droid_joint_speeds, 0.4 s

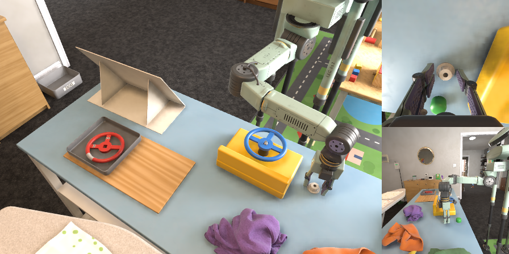R joints 6 93 -90 97 -87 90 -109, 616 356 26, 0 0 -100, 35 -94 0, 47. Torso joints 613. Base. Camera 1266 413 890, -48 -48 -74, -69 72 -2

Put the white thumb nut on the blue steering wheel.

[0.00, 0.00, 0.00, 0.00, 0.00, 0.00, 0.00, 0.84, 0.000, 0.000, 0.000, 0.000]
